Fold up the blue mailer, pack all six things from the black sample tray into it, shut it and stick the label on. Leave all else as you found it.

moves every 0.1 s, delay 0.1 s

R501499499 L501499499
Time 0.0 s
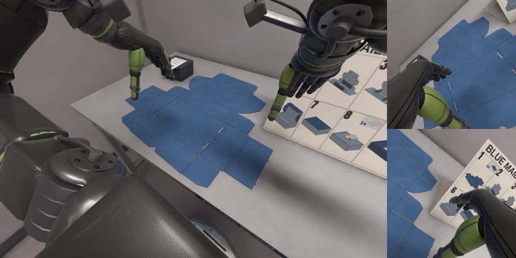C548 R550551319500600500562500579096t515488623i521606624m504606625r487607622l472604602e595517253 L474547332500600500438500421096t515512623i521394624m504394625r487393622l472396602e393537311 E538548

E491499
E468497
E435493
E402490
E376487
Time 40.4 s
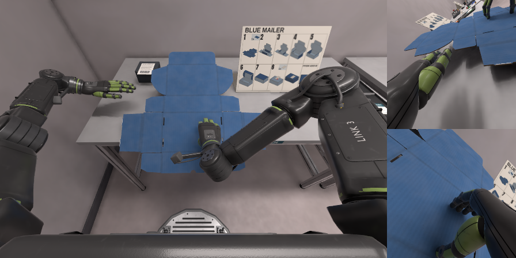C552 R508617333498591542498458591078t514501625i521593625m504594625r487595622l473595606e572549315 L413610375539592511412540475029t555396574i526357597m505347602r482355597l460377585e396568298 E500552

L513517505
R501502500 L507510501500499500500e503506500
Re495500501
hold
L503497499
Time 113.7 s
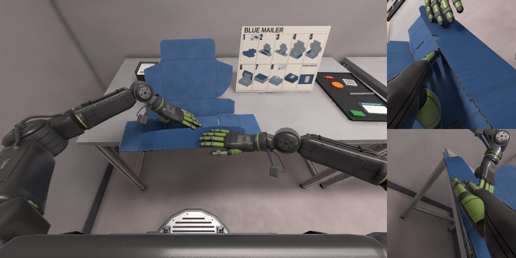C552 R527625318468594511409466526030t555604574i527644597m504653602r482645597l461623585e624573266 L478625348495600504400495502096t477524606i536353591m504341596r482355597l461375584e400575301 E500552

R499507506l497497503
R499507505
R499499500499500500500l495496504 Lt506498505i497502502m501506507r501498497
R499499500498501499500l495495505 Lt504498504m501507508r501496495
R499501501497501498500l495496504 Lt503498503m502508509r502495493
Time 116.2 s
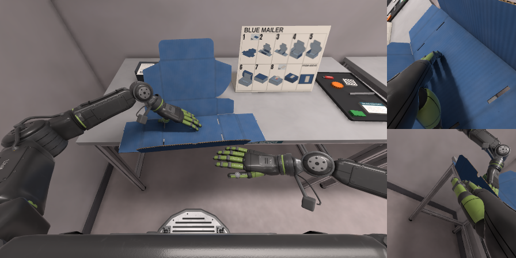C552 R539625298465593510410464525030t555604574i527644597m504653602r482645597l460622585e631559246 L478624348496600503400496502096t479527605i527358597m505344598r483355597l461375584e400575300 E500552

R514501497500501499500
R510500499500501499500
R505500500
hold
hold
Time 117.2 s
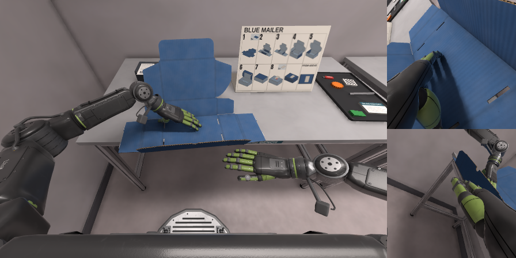C552 R546625296467594510410465527030t555604574i527644597m504653602r482645597l460623585e632554242 L478624348496600503400496502096t479527605i527358597m505344598r483355597l461375584e400575300 E500552

R508501500499502499500l500500501
R510502500499503498500
R512502500499503498500
R514502501499503498500
R515502503499503498500l500500499
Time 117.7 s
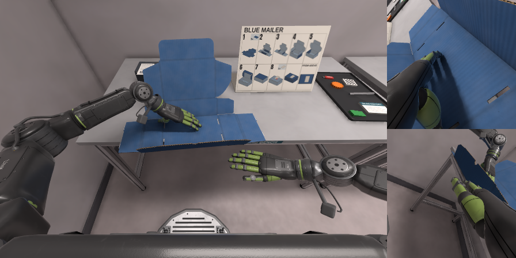C552 R553627296470595510411469532030t555604574i527644597m504653602r482645597l460623585e632549239 L478624348496600503400496502096t479527605i527358597m505344598r483355597l461375584e400575300 E500552

R515502504499504498500
R515501506499505498500l500500499
R514501507499505497500
R511500509499505497500l500500501 L495512497
R509499511499506497500
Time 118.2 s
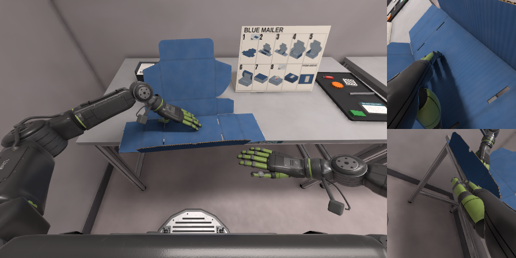C552 R561628299475596511412472539030t555604574i527644597m504653602r482645597l460623585e632547237 L478624348496600503400496502096t479527605i527358597m505344598r483355597l461375584e400575300 E500552

R505497512499506496500
R501495513499505496500
R499492514498503497500l500500499
R499491514498501497500l500501499
R499492515499499497500l500500499
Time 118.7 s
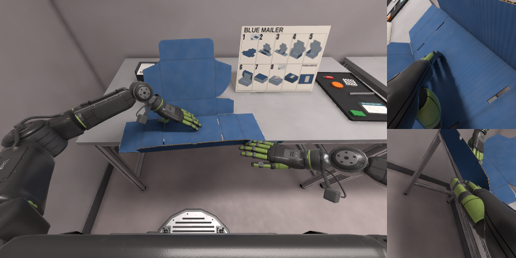C552 R564625306482598510414480547030t555604574i527644597m504653602r482645597l460623585e632548239 L478624348496600503400496502096t479527605i527358597m505344598r483355597l461375584e400575300 E500552

R499494516499497497500
R499494517499495498500
R499494517499495498500
R499495517499495498500
R499495516499495498500
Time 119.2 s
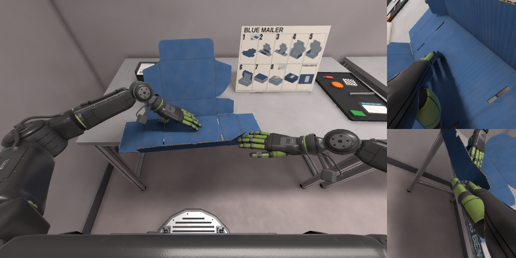C552 R564623314485599507410484541030t555604574i527644597m504653602r483644598l460623585e632554243 L478624348496600503400496502096t479527605i527358597m505344598r483355597l461375584e400575300 E500552

R500495516499495498500r498501499
R500495516500496498500
R500495516500496498500
R500495516499495498500m500500501r498501499
R500495515499494498500r500500499
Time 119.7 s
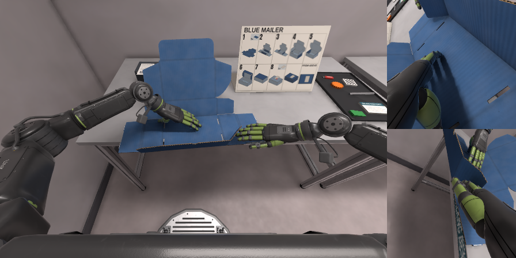C552 R564620322488599504406487532029t555604574i527644597m505653602r482645597l460623585e630562251 L478624348496600503400496502096t479527605i527358597m505344598r483355597l461375584e400575300 E500552

R500495515500494498500m499501499r501499500
R500494514500494499500m498500500e495506516
R499494513499494499500
R495494513500493498500m498501498
R491495511500492498500
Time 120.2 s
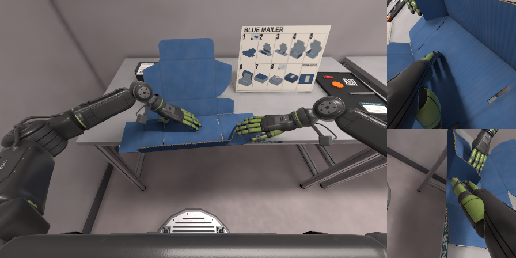C552 R565618330490599502403490521029t555604574i527644597m505652604r482644597l460623585e627567260 L478624348496600503400496502096t479527605i527358597m505344598r483355597l461375584e400575300 E500552

R489495510500492498500
R487495509500492499500m499503497
R487496509500492499500m500502498
R487497509500493498500m500502497
R487498509500494498500m500502498
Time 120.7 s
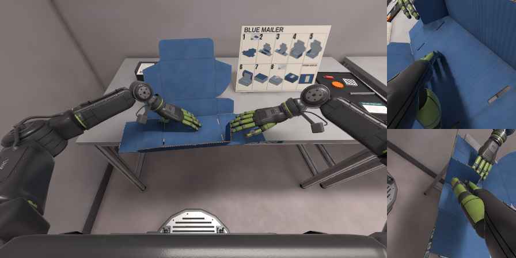C552 R559616335492600501400492505029t555604574i527644597m504653602r482645597l460623585e622572270 L478624348496600503400496502096t479527605i527358597m505344598r483355597l461375584e400575300 E500552

R487498510500494498500m500502498
R486498510500495499500m500501499
R486499509500495499500
R486499508500495498500
R487498507500496498500
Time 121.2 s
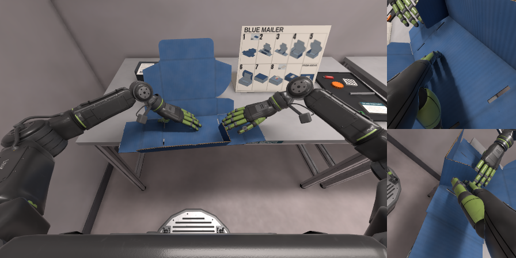C552 R553615340495600500400495494030t555604574i527644597m504654601r482645597l460623585e616574280 L478624348496600503400496502096t479527605i527358597m505344598r483355597l461375584e400575300 E500552

R489498506500497499500
R492498504m501500500
R495499502500499500500m501499501
L495511496
hold
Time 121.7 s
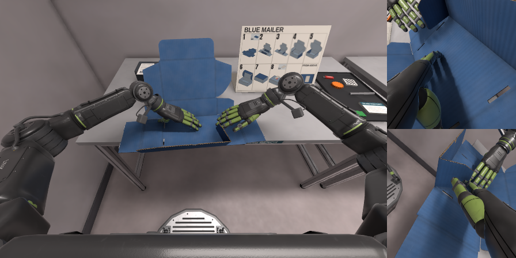C552 R549615343496600499401496490030t555604574i527643597m505654601r482645597l460623585e611575285 L478624348496600503400496502096t479527605i527358597m505344598r483355597l461375584e400575300 E500552

hold
hold
hold
R499499499
hold
R499499499
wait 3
R497499500500499499500
R495499500500498499500
R494499500500497499500
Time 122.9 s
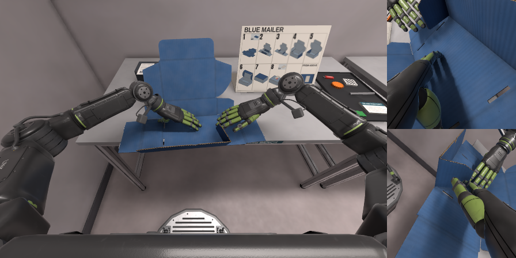C552 R549615342496600499401496490030t555604574i527643597m505653602r482645597l460623585e611575285 L478624348496600503400496502096t479527605i527358597m505344598r483355597l461375584e400575300 E500552

R493499500500496499500
R493499500500496499500
R493499500501497499500
R493499499501497499500
R493499499500497500500
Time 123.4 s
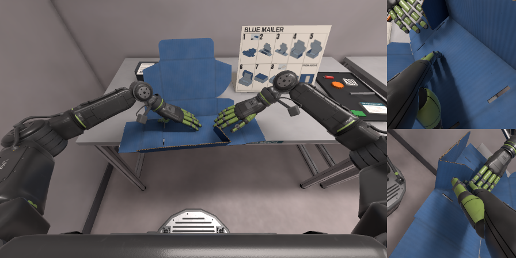C552 R546615342498600500401498484029t555604574i527643597m505653602r482645597l460623585e609575288 L478624347496600503400496502096t479527605i527358597m505344598r483355597l461375584e400575300 E500552

R493500500500496500500
R493500499500496499500
R493500498500496499500
R494500499500496499500
R494500499501496499500i500501499
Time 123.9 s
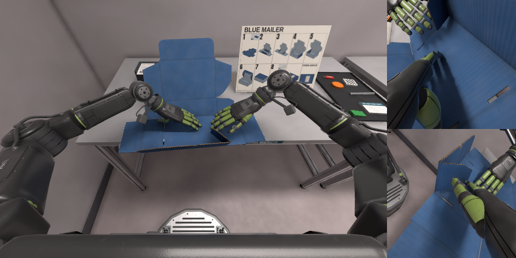C552 R543615342498600499403498477029t555604574i527643597m505653602r482645597l460623585e606576290 L478624347496600503400496502096t479526605i527358597m505344598r483355597l461375584e400575300 E500552

R493500498501496499500
R493501498500496499500
R493501498500497499500i501500499
R494501498500497500500
R494501497500497500500
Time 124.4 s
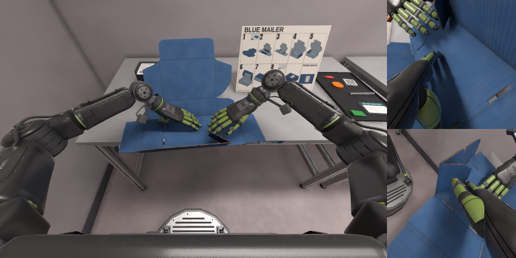C552 R540616342500600500405500470030t555604574i527644596m505653602r482645597l460623585e604576292 L478624347496600503400496502096t479526605i527358597m505344598r483355597l461375584e400575300 E500552

R494501496500497500500i500499501
R495501496500497500500i500501500
R495502496500497499500
R495502496500497499500i501500500
R496501496500498500500i500500499
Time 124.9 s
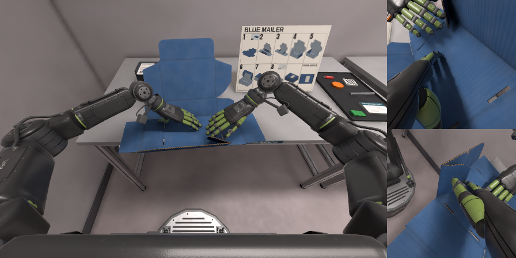C552 R537617340500600500407500464030t555604574i527644596m505653602r482645597l460623585e602577294 L478624347496600503400496502096t479526605i527358597m505344598r483355597l461375584e400575300 E500552

R497501497500498500500
R497501498i500499500
R498500499i501499501
Ri501499502
hold
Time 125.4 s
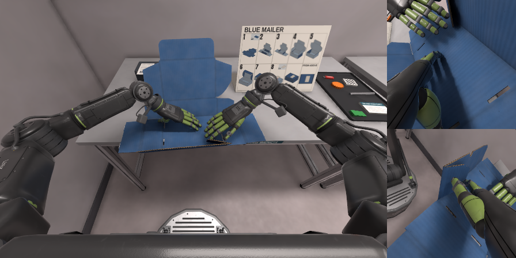C552 R536618339500600500408500462030t555604574i526643596m505653602r482645597l460623585e602578294 L478624347496600503400496502096t479526605i527358597m505344598r483355597l461375584e400575300 E500552

Ri501499502
Ri501499501
hold
R501497501500502500500
R504495503500504500500
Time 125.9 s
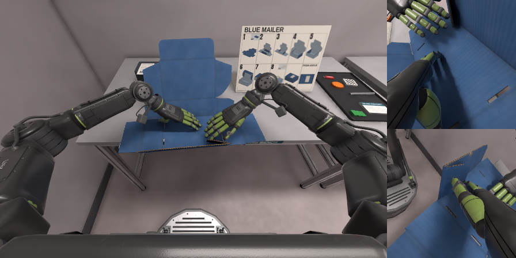C552 R536618339500600500407500462029t555604574i527643597m505653602r482645597l460623585e602578294 L478624347496600503400496502096t479526605i527358597m505344598r483355597l461375584e400575300 E500552

R507494505500507500500i500501500
R511493506500510500500i500501499e510493494
R516495506500512501500
R520498506500513502500
R523500504500513503500
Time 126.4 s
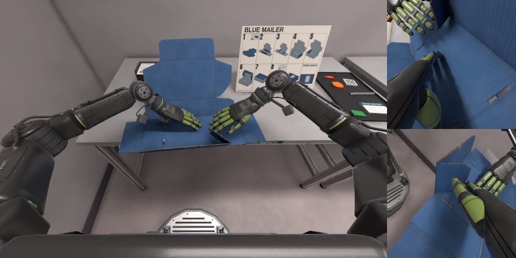C552 R543615342498600499402498479030t555604574i527643597m505653602r482645597l460623585e606575291 L478624347496600503400496502096t479526605i527358597m505344598r483355597l461375584e400574300 E500552

R524500501500513504500
R526501500500511504500
R529503501500509504500
R530503506500507505500
R529502511500506505500
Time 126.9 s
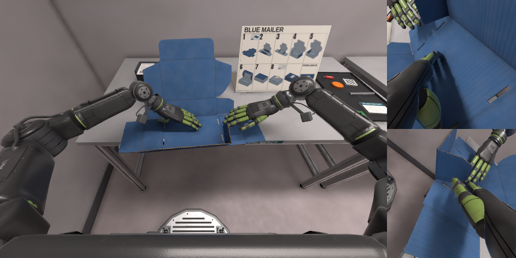C552 R558617343490600500400490500030t555604574i527644597m505653602r482645597l460623585e615575280 L478624348496600503400496502096t479526605i527358597m505344598r483355597l461375584e400575300 E500552

R526502516500505504500
R523503522500504502500
R520504525500503501500
R517506526500503501500
R513508528500503501500e483498522
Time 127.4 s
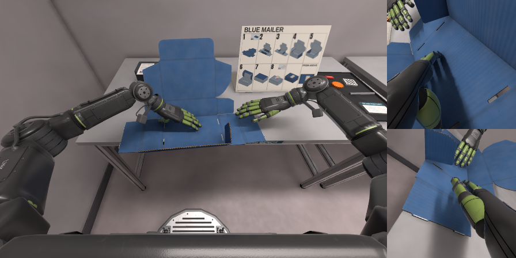C552 R572619356484599501402484509030t555604574i527644597m505653602r482645597l460623585e612576284 L478624348496600503400496502096t479526605i527358598m505344598r483355597l461375584e400575300 E500552

R508509531501503501500
R503510532
R499511530
R492509525500499499500
R484507518500498499500
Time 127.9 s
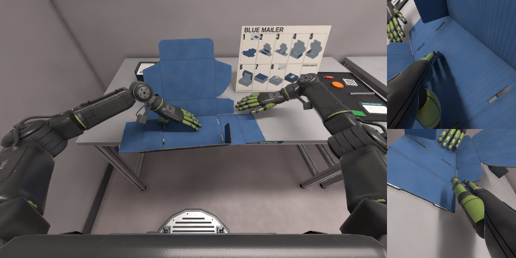C552 R573625372482598501402482511030t555604574i527644597m505653602r482645597l460623585e596574300 L478624347496600503400496502096t479526605i527358598m505344598r483355597l461375584e400575300 E500552

R482504508
R485500498501498499500
R489499494
hold
R493501498i504504496
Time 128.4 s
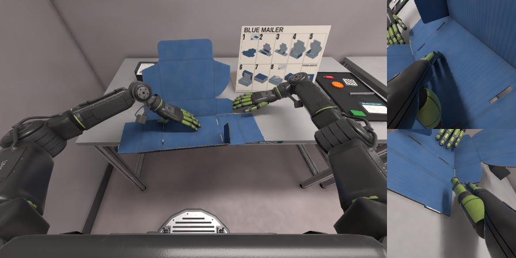C552 R568626373481598502402481509028t555604574i522640600m505653602r482645597l460623585e593575301 L477624347496600503400496502096t481527606i527359598m506345599r483355597l461375584e399575300 E500552

Ri505504495
Ri506505495
R494500499i506505494 L498511497
R496500499i507506493
R499501500500499498500i508505494
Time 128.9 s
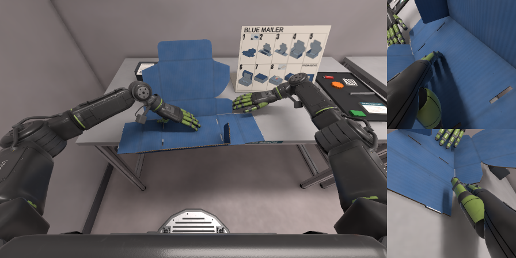C552 R568626373481598502402481509028t555604574i522641601m505653602r482645597l460623585e593575301 L477624348496600503400496502096t481528606i527359599m506345599r483355597l461375584e399575300 E500552

R502502502500500498500i508506492
R504504505500502498500i508505493
R500504508500504499500
R494502509500505499500i501503495
R489500506500504499500i499502498
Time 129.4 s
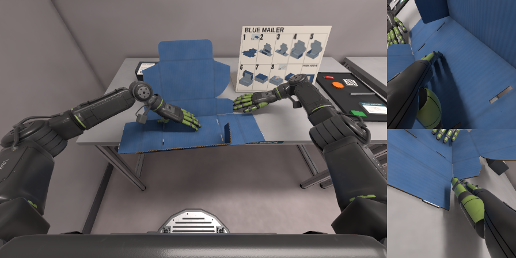C552 R570628376482598502403482514030t555604574i532644597m505653602r482645597l460623585e590574304 L478624348496600503400496502096t481528606i527359599m506345599r483355597l461375584e400575300 E500552

R485499501500503499500i497502498
R488499499i496501499
R491499499
R494499499
hold
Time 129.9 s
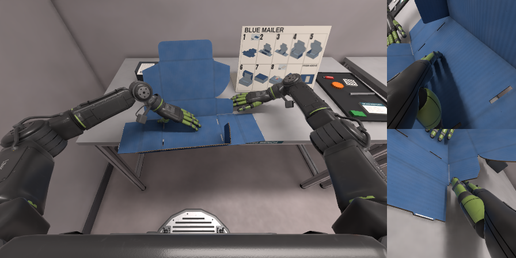C552 R564628377483599503403483517031t555604574i527646594m505653602r482645597l460623585e591576302 L478624348497600503400496502096t481528606i527359599m506345599r483355597l461375584e400575300 E500552

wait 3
R500499500
hold
R500499500
hold
hold
R499499496500501500500
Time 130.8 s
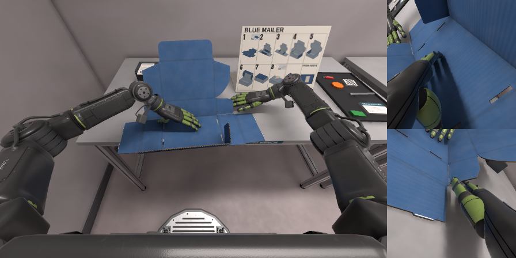C552 R564628377483599503403483517031t555604574i527646594m505653602r482645597l460623585e592576302 L478624348497600503400496502096t481528606i527359599m506345599r483355597l461375584e400575300 E500552

R499497491
R500496486500501500500e521503484
R499494484500502500500i500499501
R500491482500502498500
R500488481500501497500
